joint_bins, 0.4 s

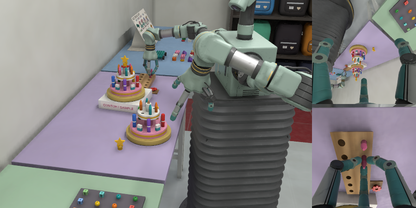R joints 68 82 -78 66 -117 95 1, 371 -682 60, 0 0 -100, -69 72 0, 14, tips 0 -15 146, 13 8 147, -13 7 147. L joints 21 102 6 117 -85 107 51, 323 379 342, 17 -39 -91, 61 76 -21, 142, tips 0 82 147, 71 -41 147, -71 -41 147. Torso joints 329. Base. Camera 511 1413 831, -8 -90 -43, -100 8 1

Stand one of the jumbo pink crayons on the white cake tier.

128 128 128 128 128 128 128 0 128 132 126 123 125 125 133 125 125 128 128 128 128 128 128 128 255 128 128 128 128 128 128 128 128 128 128 128 128 128
